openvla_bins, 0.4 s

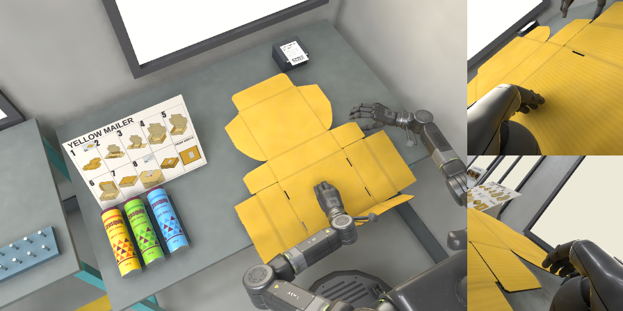R 481 -128 1500, -68 17 71, -69 -49 -54, 70, tips 15 4 125, 21 89 126, 4 89 125, -12 90 122, -27 89 109. L 346 164 1387, 8 22 97, 20 95 -23, 96, tips 15 13 123, 21 -106 124, 4 -107 125, -13 -107 122, -28 -104 102. Base. Camera 2112, -4 -47 -88

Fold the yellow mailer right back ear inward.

117 133 126 128 128 128 185 128 128 128 128 128 128 128 128 128 128 128 128 128 128 128 128 128 128 128 128 128 237 128 127 128 128 128 128 128 129 128 128 128 128 128 128 128 128 128 128
